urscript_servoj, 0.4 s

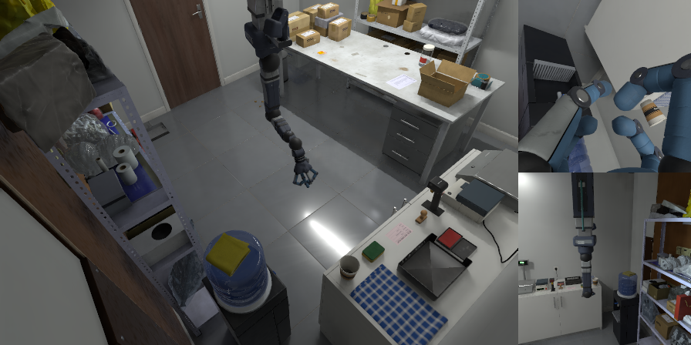R joints -6 -9 100 -1 -60 1, 376 39 93, 51 6 -86, 85 9 52, 6, tips 0 0 147, 23 0 108, 0 23 108, -23 0 108. Torso joints 551. Base. Camera 1414 -462 1430, -68 15 -72, 32 94 -11
servoj([-0.1000, -0.1526, 1.7415, -0.0098, -1.0453, 0.0090])
rq_move(244)
set_thumb([0.000, 0.000, 0.147])
set_index([0.023, 0.000, 0.108])
set_middle([0.000, 0.023, 0.108])
set_ring([-0.023, 0.000, 0.108])
set_torso([0.551])
set_base([0.000, 0.000, 0.0000])

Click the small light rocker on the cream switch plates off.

servoj([-0.1023, -0.1533, 1.7419, -0.0062, -1.0453, 0.0077])
rq_move(243)
set_thumb([0.000, 0.001, 0.147])
set_index([0.023, 0.000, 0.109])
set_base([-0.008, -0.012, -0.0081])
